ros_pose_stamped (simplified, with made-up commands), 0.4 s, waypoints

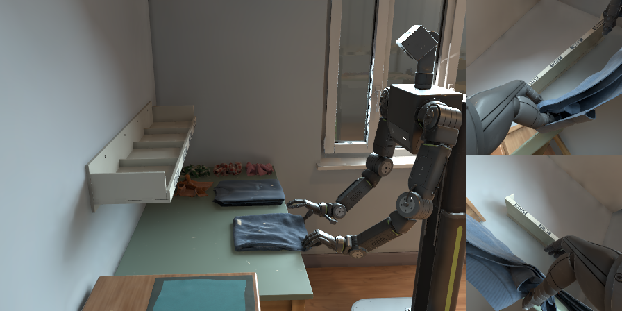R 515 -104 35, 88 10 -47, 47 5 88, 81, tips 13 -11 103, 18 88 105, 3 89 105, -11 90 102, -23 85 87. L 510 121 18, 88 -9 -47, -47 5 -88, 2, tips 13 -29 105, 18 -44 106, 1 -43 106, -11 -40 103, -24 -40 92. Base. Camera 800 1571 867, -1 -95 -31, -100 2 -2
right_pose: {position: {x: 0.5152, y: -0.1038, z: 0.0347}, orientation: {x: 0.573, y: 0.638, z: 0.383, w: 0.343}}
right_gripper: {position: 0.0806}
right_thumb: {thumb_x: 0.0127, thumb_y: -0.0109, thumb_z: 0.1031}
right_index: {index_x: 0.0176, index_y: 0.0880, index_z: 0.1046}
right_middle: {middle_x: 0.0034, middle_y: 0.0894, middle_z: 0.1053}
right_ring: {ring_x: -0.0106, ring_y: 0.0904, ring_z: 0.1021}
right_little: {little_x: -0.0232, little_y: 0.0852, little_z: 0.0872}
left_pose: {position: {x: 0.5097, y: 0.1206, z: 0.0178}, orientation: {x: -0.573, y: 0.637, z: -0.382, w: 0.345}}
left_gripper: {position: 0.0019}
left_thumb: {thumb_x: 0.0127, thumb_y: -0.0289, thumb_z: 0.1055}
left_index: {index_x: 0.0185, index_y: -0.0441, index_z: 0.1061}
left_middle: {middle_x: 0.0011, middle_y: -0.0428, middle_z: 0.1060}
left_ring: {ring_x: -0.0107, ring_y: -0.0404, ring_z: 0.1030}
left_little: {little_x: -0.0237, little_y: -0.0399, little_z: 0.0919}
base: {forward: 0.0000, left: 0.0000, turn_left: 0.000}

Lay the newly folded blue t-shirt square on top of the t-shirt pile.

right_pose: {position: {x: 0.5152, y: -0.1036, z: 0.0347}, orientation: {x: 0.573, y: 0.639, z: 0.382, w: 0.343}}
right_thumb: {thumb_x: 0.0125, thumb_y: -0.0110, thumb_z: 0.1035}
right_index: {index_x: 0.0176, index_y: 0.0891, index_z: 0.1046}
right_middle: {middle_x: 0.0034, middle_y: 0.0896, middle_z: 0.1052}
right_ring: {ring_x: -0.0105, ring_y: 0.0903, ring_z: 0.1022}
right_little: {little_x: -0.0240, little_y: 0.0882, little_z: 0.0853}
left_pose: {position: {x: 0.5102, y: 0.1224, z: 0.0181}, orientation: {x: -0.574, y: 0.637, z: -0.382, w: 0.345}}
left_gripper: {position: 0.0000}
left_thumb: {thumb_x: 0.0177, thumb_y: -0.0679, thumb_z: 0.0839}
left_index: {index_x: 0.0150, index_y: -0.0215, index_z: 0.0949}
left_middle: {middle_x: 0.0045, middle_y: -0.0324, middle_z: 0.0999}
left_ring: {ring_x: -0.0102, ring_y: -0.0380, ring_z: 0.1020}
left_little: {little_x: -0.0236, little_y: -0.0398, little_z: 0.0919}
base: {forward: -0.0002, left: 0.0000, turn_left: 0.000}
